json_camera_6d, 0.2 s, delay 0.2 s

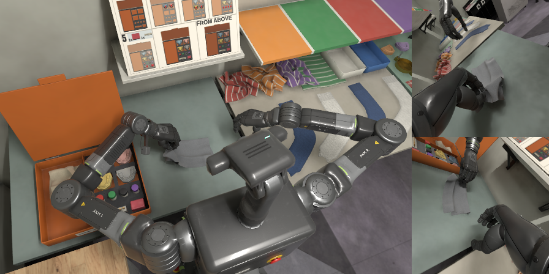R 151 -17 1147, -17 47 87, -89 -45 7, 45, tips 15 17 125, 21 77 125, 4 77 125, -13 78 122, -28 79 109. L -144 41 1166, -3 51 86, -97 21 -15, 0, tips 16 -42 122, 20 -57 125, 4 -55 124, -12 -53 122, -28 -55 109. Base. Camera 1901, 7 -51 -86
{"right": {"position": [0.151, -0.017, 1.147], "rotation": [-0.423, 0.762, -0.491, -0.891, -0.449, 0.070], "gripper": 0.045, "thumb": [0.015, 0.017, 0.125], "index": [0.021, 0.077, 0.125], "middle": [0.004, 0.077, 0.125], "ring": [-0.013, 0.078, 0.122], "little": [-0.028, 0.079, 0.109]}, "left": {"position": [-0.144, 0.041, 1.166], "rotation": [0.255, 0.838, -0.482, -0.966, 0.205, -0.154], "gripper": 0.000, "thumb": [0.016, -0.042, 0.122], "index": [0.020, -0.057, 0.125], "middle": [0.004, -0.055, 0.124], "ring": [-0.012, -0.053, 0.122], "little": [-0.028, -0.055, 0.109]}, "base": [0.000, 0.000, 0.000]}

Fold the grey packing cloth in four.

{"right": {"position": [0.151, -0.017, 1.146], "rotation": [-0.423, 0.762, -0.491, -0.891, -0.450, 0.070], "gripper": 0.045, "thumb": [0.015, 0.017, 0.125], "index": [0.021, 0.077, 0.125], "middle": [0.004, 0.077, 0.125], "ring": [-0.013, 0.078, 0.122], "little": [-0.027, 0.079, 0.109]}, "left": {"position": [-0.136, 0.030, 1.147], "rotation": [0.255, 0.838, -0.483, -0.967, 0.205, -0.154], "gripper": 0.000, "thumb": [0.017, -0.052, 0.118], "index": [0.021, -0.050, 0.122], "middle": [0.004, -0.053, 0.123], "ring": [-0.012, -0.053, 0.122], "little": [-0.028, -0.055, 0.109]}, "base": [0.000, 0.000, 0.000]}
